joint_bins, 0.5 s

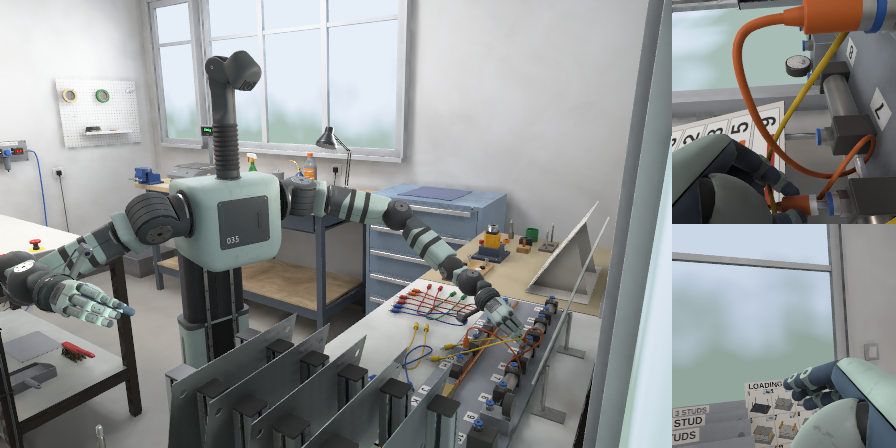R joints 144 123 60 120 35 -11 -52, 447 -390 322, 56 72 -41, 81 -37 45, 81, tips 13 -10 103, 18 89 104, 3 90 105, -11 90 102. L joints 75 54 66 58 -20 -11 -126, 690 404 86, 74 20 -65, -54 76 -38, 0, tips 9 -32 103, 14 -52 105, 6 -37 53, -9 -36 47. Torso joints 789. Base. Camera 1183 -559 632, -75 61 -25, 64 77 -1

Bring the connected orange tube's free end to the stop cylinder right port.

128 128 128 128 128 128 128 255 128 128 128 128 128 128 128 128 128 128 128 128 121 127 131 124 119 126 132 0 128 128 128 128 128 128 128 128 128 128 128 128 128 128 128 128
